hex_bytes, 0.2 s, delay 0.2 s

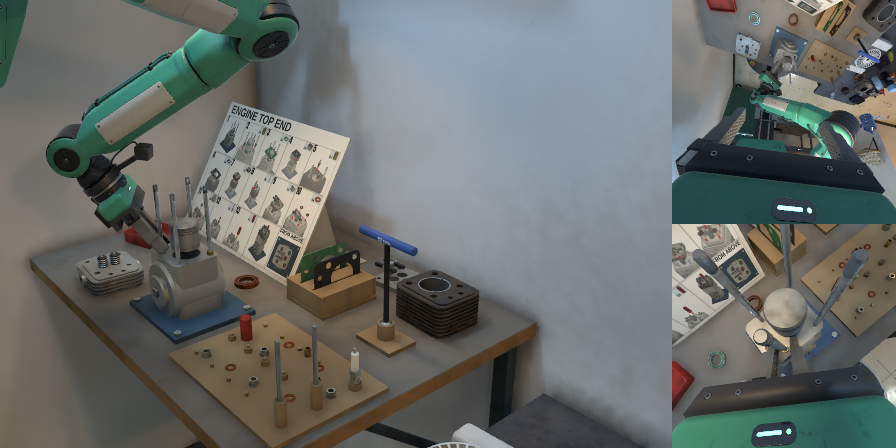R -305 489 1131, 57 82 9, 15 0 -99, 18. L -170 51 1317, -28 83 -48, 79 -9 -61, 110. Base. Camera 610, 0 38 93, 100 1 0

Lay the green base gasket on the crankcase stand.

7C180A6D9800800800D64800804800800800800000800800800
